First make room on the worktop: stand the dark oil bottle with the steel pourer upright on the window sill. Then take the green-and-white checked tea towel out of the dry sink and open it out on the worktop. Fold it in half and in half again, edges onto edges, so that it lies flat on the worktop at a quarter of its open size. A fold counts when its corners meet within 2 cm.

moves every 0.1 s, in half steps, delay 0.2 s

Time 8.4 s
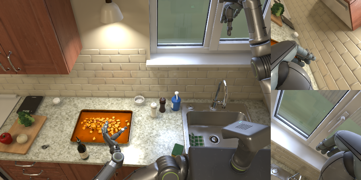C543 R602638511500600500509500600114t518487647i525624648m505625649r485625645l467623622e626649437 L443786473536504593593497464114t518512647i525378649m505377649r485376645l467378623e419765338

L446542409492462501500t500495500i500505500m500505500r500505500l500503502
L438548399490458502500t500496501i500501500m500502500r500504500
L431552398490456502500t500486502i500506501m500505500
L424556403488454502500t499500500i500501500m500502500
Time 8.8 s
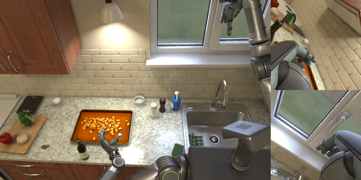C543 R602638511500600500509500600114t518487647i525624648m505625649r485625645l467623622e626649437 L435792462520508598598497480102t518504648i525385649m505383649r485383645l467384626e421765329

L416560410487454501500t500503499m500501500
L412562420487454501500
L403562432487454501500
L399564442490454502500
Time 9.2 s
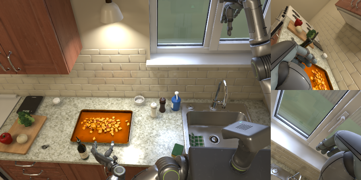C543 R602638511500600500509500600114t518487647i525624648m505625649r485625645l467623622e626649437 L421802446495515599600497505098t518501648i525386649m505386649r485384645l467384626e426768321

L403558453490456502500
L411554463490460502500
L429542471492468501500
L449530479494476500500
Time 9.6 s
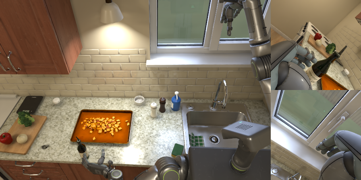C543 R602638511500600500509500600114t518487647i525624648m505625649r485625645l467623622e626649437 L403813437471521593595499530099t518503648i525386649m505385649r485384645l467384626e429773321

L472516487
hold
hold
hold
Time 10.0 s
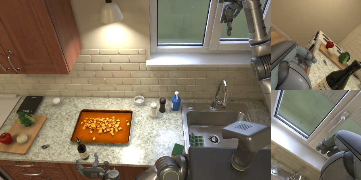C543 R602638511500600500509500600114t518487647i525624648m505625649r485625645l467623622e626649437 L394818434460524588591500542100t518503648i525386649m505385649r485384645l467384626e429775322

hold
L495500508t500497500i500503500m500504500r500504500
L488504519t500493500i500506500m500507500r500507500l500502501
L477508536t500490500i500509500m500505500r500510500l500505502
L469512548t500496500i500504500m500505500r500505500l501507503
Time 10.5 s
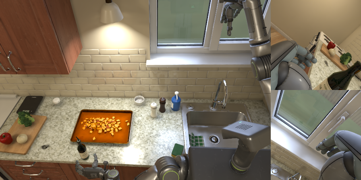C543 R602638511500600500509500600114t518487647i525624648m505625649r485625645l467623622e626649437 L393819434459524588591500542096t518501648i525388649m505388649r485387645l467384626e429776324

L466514558t500496500i500504500m500505500r500504500l501507503
L466516562t500493500i500503500m500503500
L468516563t500499500i500501500
L472514560t500497500i500502500m500502500
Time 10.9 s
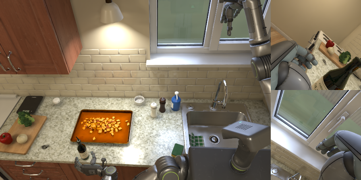C543 R602638511500600500509500600114t518487647i525624648m505625649r485625645l467623622e626649437 L388821443459524588591500542081t518493648i525395649m505395649r485394645l467392629e428780331

L478510549t500502500i500501500m500501500
L484508536
L491504521
L497500508
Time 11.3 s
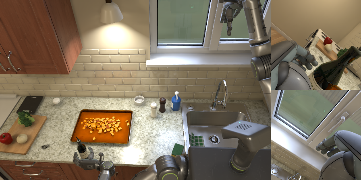C543 R602638511500600500509500600114t518487647i525624648m505625649r485625645l467623622e626649438 L383824453459524588591500542077t518491648i525397649m505396649r485395645l468393630e429785339

hold
hold
Lt500499500i500501500m500502500r500502500l500502500
Lt500496500i500504500m500505500r500505500l500505500
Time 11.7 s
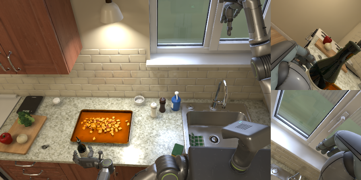C543 R602638511500600500509500600114t518487647i525624648m505625649r485625645l467623622e626649438 L382825455459524588591500542078t518492648i525397649m505396649r485395645l468393630e429786341

Li500504500r500505500l500505500
Lt500496500i500505500m500505500r500505500l500505500
Lt500496500i500505500m500505500r500505500l500505500
Lt500496500i500505500m500505500r500505500l500505500
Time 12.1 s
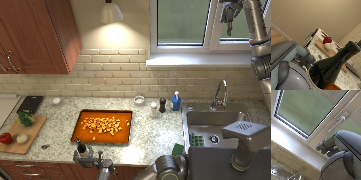C543 R602638511500600500509500600114t518487647i525624648m505625649r485625645l467623622e626649437 L382825455459524588591500542069t518488648i525401649m505401649r485401645l468400630e429786341

Lt500496500i500505500m500505500r500505500l500505500
Lt500496500i500505500m500505500r500505500l500505500
Lt500496500i500505500m500505500r500505500l500505500
Lt500496500i500505500m499500500r500505500l500505500
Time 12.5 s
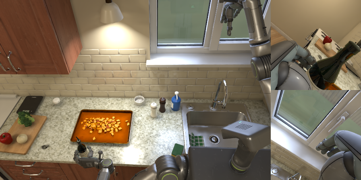C543 R602638511500600500509500600114t518487647i525624648m505625649r485625645l467623622e626649437 L382825455459524588591500542058t518483648i525408649m505407649r485407645l468406630e429786341

Lt500496500i501500500m500499500r500499500l500505500
Li500502499m500502499r500501500
Lt500488498i500507499m500505499r500502500
Lt501480496i499513498m500507499
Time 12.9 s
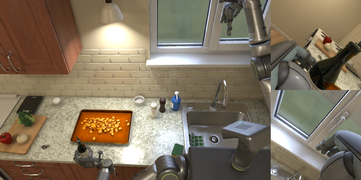C543 R602638511500600500509500600114t518487647i525624648m505625649r485625645l467623622e626649438 L382825455459524588591500542054t518481648i525409649m505408649r485408645l468413630e429786340

Lt501478496i499513498m500507499r500504499
Lt501477496i500514498m500508499
Ll500502500
hold
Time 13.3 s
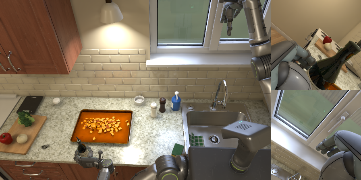C543 R602638511500600500509500600114t518487647i525624648m505625649r485625645l467623622e626649438 L382825455459524588591500542051t518479648i525411649m505410649r485409645l468413630e429786341

hold
R502502499503498501500t500502501i500498501m500498500r500498500l500499501 L504482500500496500500
R500502504507494502500t500505501i500495501m500495500r500495500l500496502 L504462505500494500500
R497504514511490502500t500508501i500492501m500492500r500492500l500494503 L508430514500488500500
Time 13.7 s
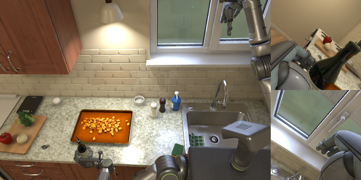C543 R602638511500600500509500600114t518488647i525623649m505624649r485625645l467623623e626650438 L382824455459525588591500542051t518479648i525411649m504410649r485409645l468415630e429786341

R498506522516484502500t500509500i500491500m500490500r500490500l500493503 L510406526501484502500
R497512531521480505500t500510500i500491500m500489500r500490500 L520390548501480502500
R495518536524476506500t500510500i500490500m500489500r500490500l500496502 L529386570501478502500
R495530532523474509500t500510500i500490500m500489500r500490500l501495503 L537390591500478500500
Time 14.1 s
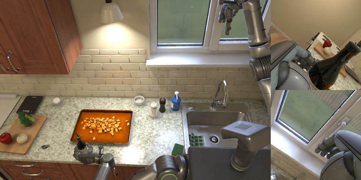C543 R600639515499600508501492600095t518499648i525612650m505612649r485613645l467615626e629656443 L383812458452525584587500550051t517479648i525411649m504410649r485409645l468415630e424781347

R495546521521470509500t500511500i500490500m500490500r500489500l501492503 L540398600502480499500
R501566502517470511500t500511500i500490500m500490500r500489500l501492503 L545406601502482499500
R505580485513470512500t500511500i500490500m500490500r500489500l500493501 L549412595503486501500t503477495i499513497
R510592470507470512500t500510500i500490500m500489500r500489500l499494499 L556414590501490502500
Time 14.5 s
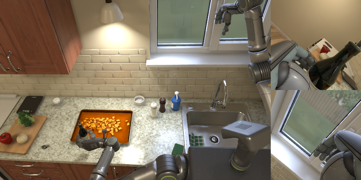C543 R598645521492598521486479597068t518513648i525599650m505599649r485599645l468604631e635672454 L389796474442525578580500560051t517479648i525411649m504410649r485409645l468415630e425784367

R511600462505470513500t500509500i500495500m500495500r500495500l499492499 L565414587501494502500
R511606457502468512500t500502500i500495500m500495500r500495500l500491499 L574412587
R511608457502468512500t500502500l500495500 L581414585503502501500
R512610459500470511500t500502499i500496499l500495500 L589418582503506501500
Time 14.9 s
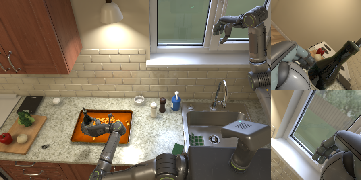C543 R599661516482595524472472592048t518523648i525589650m505589649r485590645l467594630e645695463 L398783489438525575577501563051t518479648i524411649m504410649r485409644l468415630e431789387

R512610459500472511500t500499500i500499500l500499500 L594422578503508501500
R510608460499472509500t500499500l500498500 L595422575500510500500
R510608458498474507500t500506499i500497499m500498499 L597422574500512500500
R510608460498474505500t500502500i500500499m500499500 L597422574501512502500
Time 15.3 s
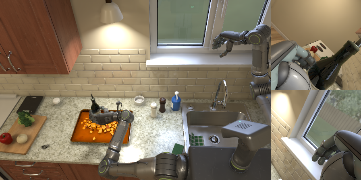C543 R600680510473594522459468585046t518523648i525587649m505587649r485587645l467591630e654716466 L413770503441525577579500561050t518479648i524411649m504410649r485409644l468415630e442794406

R508608460498476505500i500501500 L599424574503514501500
R508608460497478503500 L599424574503512501500
R508608460496480501500m500501500 L599422574502512499500
R508608460496480500500 L598422572500512500500
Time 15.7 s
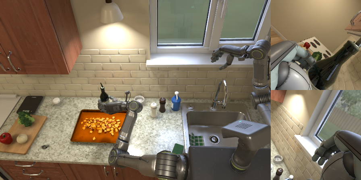C543 R600698504468593518448467579043t518525648i525587649m505586649r485587645l467590630e660735465 L429758516447525581584500555050t518479648i524411649m504410649r485409644l468415630e455795423

R508606460496482500500 L598422572500514500500
R507606461496482500500 L598424572501514502500
R505606462497482497500 L599426574503514501500
R506608466499482496500 L602428572503514501500
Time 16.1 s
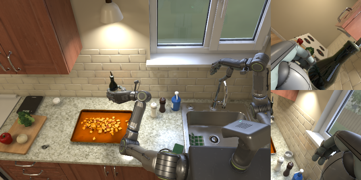C543 R601716498467593513440468574044t518525648i525587649m505587649r485587645l467590630e663752461 L445746528452525584587500549050t518479648i524411649m504410649r485409644l468415630e470792439

R506608466499482496500 L604430572502516499500
R505610468499482496500 L606434571500516500500
R506610470500482494500 L608438570500516500500
R505610474502482493500 L610442569500518500500
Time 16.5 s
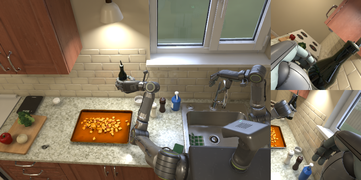C543 R601734493467594509432470567044t518525648i525587649m505587649r485587645l467590630e662769454 L462736541459525588591500542050t518479648i524411649m504410649r485410644l468415630e486786452

R504610477503482492500 L612446569502518499500
R503610480503482492500 L614448568503520501500
R503610480503482492500 L616452567503520501500
R503612480505482492500 L617456567500522500500
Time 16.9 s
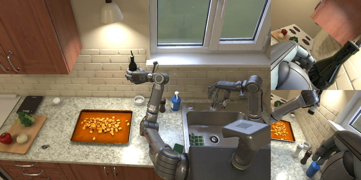C543 R602753490471595507425472559044t518525648i525587649m505587649r485587645l467590630e659785446 L480727554468525591594500533050t518479648i524411649m504410649r485410644l468415630e502778461

R503612480505482492500 L617460567500522500500
R501612480505480492500 L619464566500524500500
R502610482505480490500 L619466566500524500500
R502610482505480490500 L619468566502524499500
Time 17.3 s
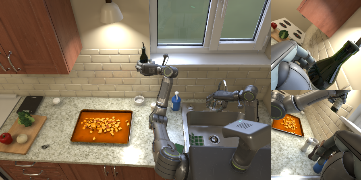C543 R602772487474596507418474550044t518525648i525587649m505587649r485587645l467590630e655799435 L500721566479525595598501522050t518479648i524411649m504410649r485410644l468415630e516771466

R502610482505480490500 L619468566502524499500
R501612480503480490500 L619470564500524500500t504477496i500513498m501508498
R501612480503480490500 L618468562500524500500
R501610480503478490500 L606474560500522500500
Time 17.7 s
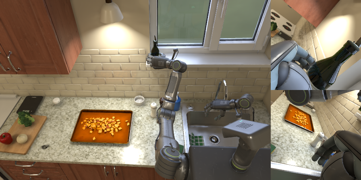C543 R603791485479598507411478540044t518525648i525587649m505587649r485587645l467590630e649809424 L520716577491524597600500509050t518479648i524411649m504410649r485410644l468415630e528762469

R502608482504478488500 L590484556500518500500
R500596483503480490500 L564500555500512500500
R499584485503484490500 L540514553500508500500
R498566488502486493500 L520524548t501477496
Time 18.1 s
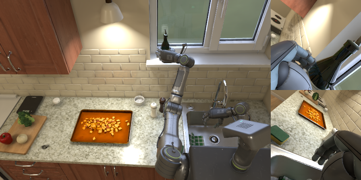C543 R603809482484599506406483528044t518525648i525587649m505587649r485587645l467590630e645816414 L537714588501525597600501498050t519479648i525411649m505411649r485410644l468415630e536752472

R498548490502490495500 L509526540
R500528494 L501518525
hold
R500502496
